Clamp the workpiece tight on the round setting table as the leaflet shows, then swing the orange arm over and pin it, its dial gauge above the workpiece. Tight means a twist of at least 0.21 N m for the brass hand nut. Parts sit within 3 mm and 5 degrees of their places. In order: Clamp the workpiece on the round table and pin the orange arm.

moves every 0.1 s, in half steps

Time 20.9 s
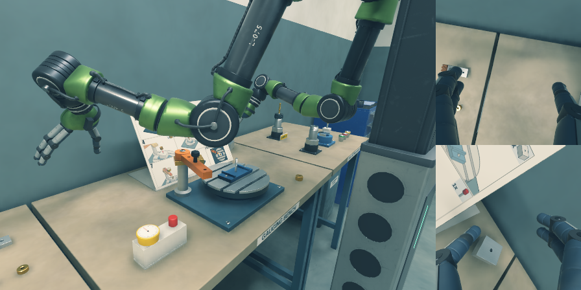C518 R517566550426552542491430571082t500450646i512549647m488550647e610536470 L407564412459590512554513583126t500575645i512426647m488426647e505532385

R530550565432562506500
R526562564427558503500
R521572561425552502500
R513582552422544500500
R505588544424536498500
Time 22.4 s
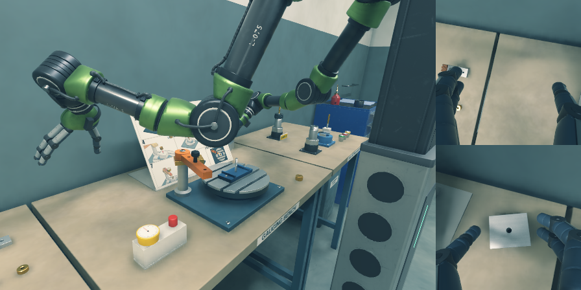C518 R521593565446582519533500595082t500450646i512549647m488550647e597525498 L407564412459590512554513583126t500575645i512426647m488426647e505532385

R502538498
R502540500500500500500
R502536498
R504530497
R504518497
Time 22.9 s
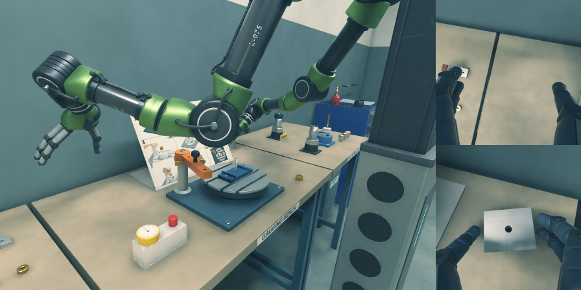C518 R521601565446582518532500595082t500450646i512549647m488550647e596524500 L407564412459590512554513583126t500575645i512426647m488426647e505532385

hold
hold
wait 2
Rt500504500i500495500m500495500
hold
Rt500504500m500495500
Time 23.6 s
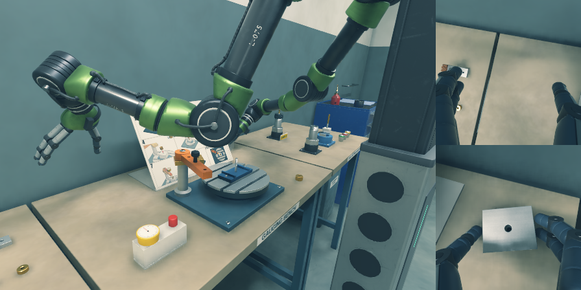C518 R521602565446582519532500595076t500453646i512545647m488546647e596523501 L407564412459590512554513583126t500575645i512426647m488426647e505532385

Rt500504500i500495500m500495500
R502498500t500504500i500495500m500495500
Rt500505500i500495500m500495500
Rt500505500i500500499m500495500
Rt500501500i500499500m500499500
Rt500509498i500492499m500493499
Rt500519496i500484498m500486498
Rt500525495i500480497m500480497
hold
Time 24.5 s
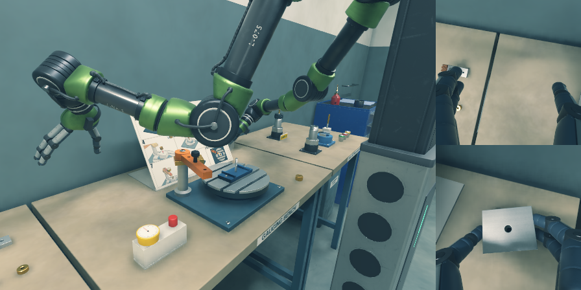C518 R520602565446582519532500595064t500459645i512541646m488541646e595523501 L407564412459590512554513583126t500575645i512426647m488426647e505532385

R502492500t500525495i500478497m500478497
R502480500
R502468500i500479497
R502460500
R504464497
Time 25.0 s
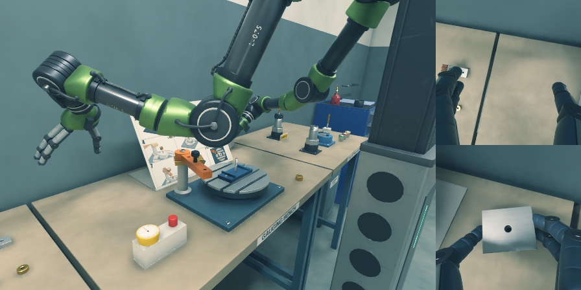C518 R520597565446582519532500595064t500459645i512540646m488540647e596524500 L407564412459590512554513583126t500575645i512426647m488426647e505532385

R504476497
hold
hold
hold
hold
B494500500
